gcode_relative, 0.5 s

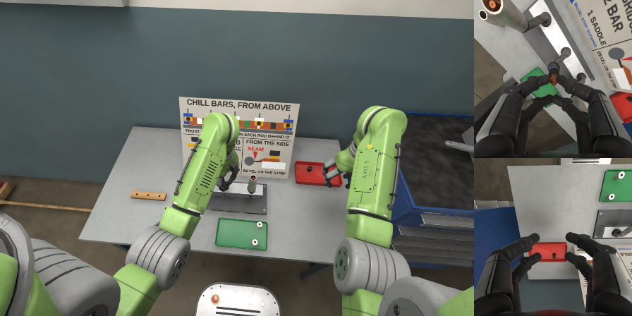R 473 -288 1024, 0 0 -100, -1 100 0, 40, tips 18 -28 147, 18 28 147, -18 28 146, -18 -28 146. L 465 79 985, 0 0 -100, 80 -60 0, 9, tips 19 13 146, 18 -11 147, -18 -6 145, -18 6 145. Base. Head 5 55. Camera 105 6 1635, 57 5 -82, 9 -100 0

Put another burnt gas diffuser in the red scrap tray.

T2 G91 G1 X6.3 Y-3.0 Z1.2 A0.0 B0.0 C21.0 S0.0
